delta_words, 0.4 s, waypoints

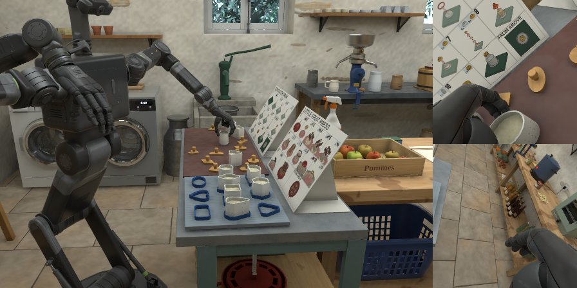R -297 224 827, 0 100 0, 89 0 -45, 96, tips 15 -12 123, 21 106 124, 4 106 125, -13 107 122, -28 104 102. L 41 526 1738, 0 100 0, -100 0 2, 40, tips 15 -18 124, 24 -73 125, 6 -73 125, -10 -40 59, -21 -40 53. Base. Camera 587, 0 32 95, 100 0 0

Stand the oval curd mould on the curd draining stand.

R right 0 L up 55 near 1 tipaway 0 close 15t502481496i499510498m499509497r500499498l500499498 B500500500
